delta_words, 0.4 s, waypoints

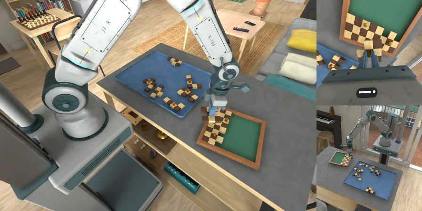R 210 544 448, 0 100 0, -6 0 -100, 11. Base. Camera 637, -2 74 67, 100 3 0

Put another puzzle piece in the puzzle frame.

R right 44 down 3 near 87 cw 21 close 10 B500500500
